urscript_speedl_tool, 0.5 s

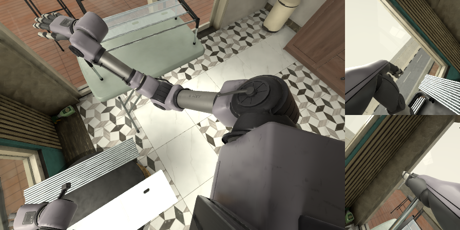R -432 440 486, -46 86 24, -80 -52 31, 30, tips 55 104 74, 30 143 97, 5 154 102, -20 145 97, -44 122 85. L -510 648 -140, -38 91 -16, 92 39 2, 96, tips 15 12 123, 26 -105 124, 5 -106 125, -16 -106 122, -40 -102 103. Camera 1464, 0 93 36, 100 0 0

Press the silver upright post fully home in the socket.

speedl(in_tool([0.000, -0.005, 0.009, 0.00, 0.00, 0.00]), a=5) # right
rq_move(176) # right
set_thumb([0.000, 0.000, 0.000]) # right
set_index([0.000, 0.000, 0.000]) # right
set_middle([0.000, 0.000, 0.000]) # right
set_ring([0.000, 0.000, 0.000]) # right
set_little([0.000, 0.000, 0.000]) # right
speedl(in_tool([0.000, 0.000, 0.000, 0.00, 0.00, 0.00]), a=5) # left
rq_move(0) # left
set_thumb([0.000, 0.000, 0.000]) # left
set_index([0.000, 0.000, 0.000]) # left
set_middle([0.000, 0.000, 0.000]) # left
set_ring([0.000, 0.000, 0.000]) # left
set_little([0.000, 0.000, 0.000]) # left
